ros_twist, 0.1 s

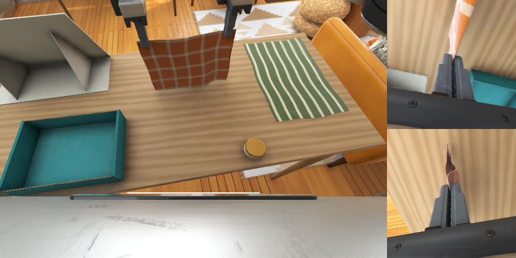R 572 -98 221, 1 1 -100, -98 -18 -1, 2. L 528 135 220, 1 0 -100, -98 -19 -1, 2. Base. Head 0 63. Camera 103 0 523, 45 0 -89, 0 -100 0

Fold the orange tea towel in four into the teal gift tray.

right_twist: {linear: {x: -0.046, y: -0.008, z: -0.074}, angular: {x: 0.00, y: -0.12, z: 0.00}}
right_gripper: {position: 0.000}
left_twist: {linear: {x: -0.051, y: -0.009, z: -0.072}, angular: {x: 0.00, y: -0.18, z: 0.00}}
left_gripper: {position: 0.000}
cmd_vel: {linear: {x: 0.000, y: 0.000}, angular: {z: 0.00}}
head: {pan: 0.00, tilt: 0.00}
